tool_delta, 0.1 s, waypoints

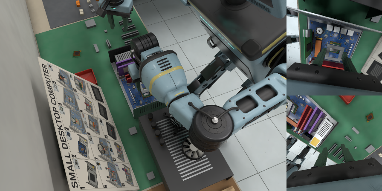R -109 685 721, 1 100 0, -97 1 26, 43. L -7 777 511, 1 100 0, -93 0 -37, 50. Base. Camera 1641, -2 86 51, 100 2 0

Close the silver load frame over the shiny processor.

R501499500499500502500 L500500521500499499494 B500500500
